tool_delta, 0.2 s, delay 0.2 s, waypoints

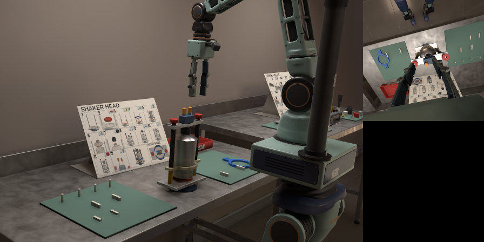R 77 247 1624, 0 100 -1, -62 -1 -79, 56. Base. Camera 619, 1 22 98, 100 -7 0

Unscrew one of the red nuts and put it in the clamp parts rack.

R486473511501499529500 B500500500
